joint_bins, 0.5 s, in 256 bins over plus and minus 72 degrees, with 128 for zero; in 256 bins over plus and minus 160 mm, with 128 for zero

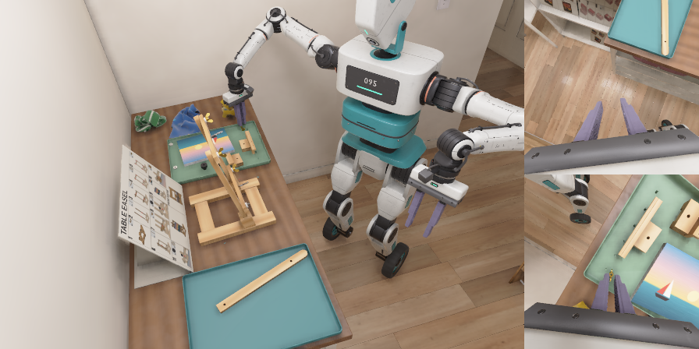R joints 28 108 -50 107 100 -66 -79, 300 -542 54, 0 0 -100, 99 -13 0, 12. L joints 117 70 -104 103 94 -86 30, 490 381 208, 26 -1 -97, -4 -100 0, 42. Torso joints 378. Base. Camera 1194 553 1042, -48 -54 -69, -69 72 -9

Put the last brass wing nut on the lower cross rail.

126 125 125 127 125 132 129 24 128 128 128 128 128 128 128 83 128 128 128 128
